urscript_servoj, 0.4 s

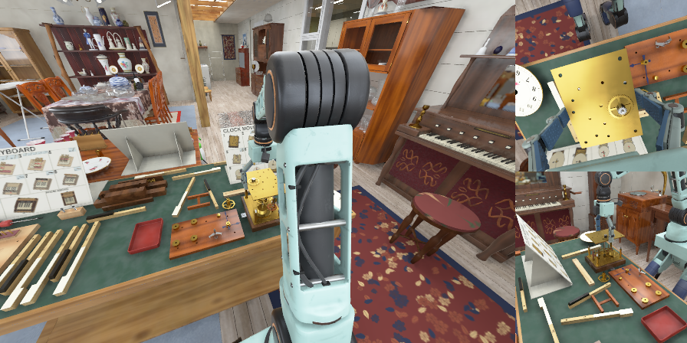R joints 8 18 -7 96 2 66 -12, 491 -113 164, 0 0 -100, 6 100 0, 129. Torso joints 230. Base. Camera 2 102 603, 76 -30 -58, -37 -93 0
servoj([0.1476, 0.3115, -0.1139, 1.6836, 0.0374, 1.1529, -0.2113])
rq_move(17)
set_torso([0.230])
set_base([0.000, 0.000, 0.0000])

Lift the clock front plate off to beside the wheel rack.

servoj([0.1385, 0.2941, -0.1113, 1.6644, 0.0347, 1.1888, -0.1980])
rq_move(40)
